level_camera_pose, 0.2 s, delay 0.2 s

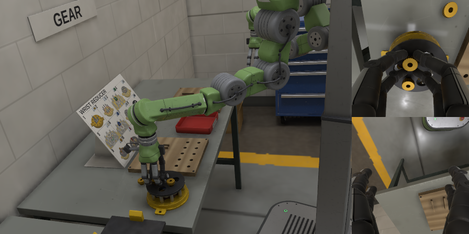R 361 616 1797, 0 100 0, -54 0 -84, 126, tips 18 -74 147, 18 74 147, -18 74 147, -18 -74 147. L -165 694 953, 0 100 0, 22 0 98, 8, tips 18 12 147, 18 -13 147, -18 -12 147, -18 12 147. Base. Camera 761, -6 44 90, 99 14 0
R590654699500600500446500416126t500500500i500500500m500500500r500500500 L459673488500600500522500598008t500500500i500500500m500500500r500500500 B500500500

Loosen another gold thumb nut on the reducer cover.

L459673488500600500519500598001t500498499i500503500m500503500r500492500
